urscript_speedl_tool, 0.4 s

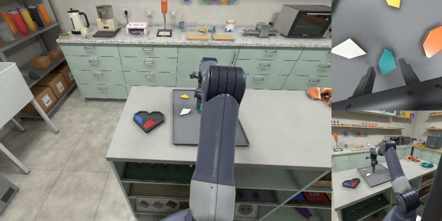R 189 548 658, 0 100 0, 57 0 82, 52. Base. Head -20 42. Camera 591, 0 67 74, 100 0 0

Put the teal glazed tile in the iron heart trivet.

speedl(in_tool([0.001, -0.001, 0.008, 0.00, 0.00, 0.00]), a=5)
rq_move(135)
set_base([0.000, 0.000, 0.000])
set_head([0.00, 0.00])
